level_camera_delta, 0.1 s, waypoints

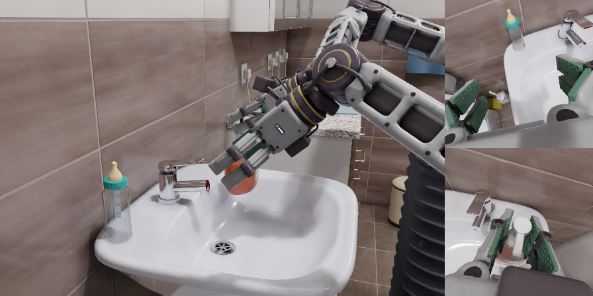R 44 233 955, -78 52 36, 42 0 91, 29. L 14 233 646, -70 67 24, 32 -1 95, 112. Camera 1246, 0 30 95, 100 0 0

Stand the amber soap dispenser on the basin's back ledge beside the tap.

R498494512500497500489 L494510504502499506500
